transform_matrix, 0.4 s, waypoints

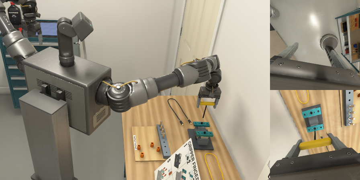R 598 -536 236, 0 0 -100, -50 86 0, 89. L 346 530 445, 0 0 -100, 0 -100 0, 110. Base. Camera -740 -729 1201, 74 37 -57, 48 -87 6
right matrix: -0.864 -0.503 -0.003 0.598 -0.503 0.864 0.003 -0.536 0.001 0.004 -1.000 0.236; gripper: 0.089
left matrix: 1.000 0.000 0.000 0.346 0.000 -1.000 0.000 0.530 0.000 0.000 -1.000 0.445; gripper: 0.110
base: 0.000 0.000 0.000

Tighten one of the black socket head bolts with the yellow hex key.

right matrix: -0.865 -0.502 -0.003 0.598 -0.502 0.865 0.003 -0.537 0.001 0.004 -1.000 0.229; gripper: 0.079
left matrix: 1.000 0.000 0.000 0.346 0.000 -1.000 -0.001 0.530 0.000 0.001 -1.000 0.445
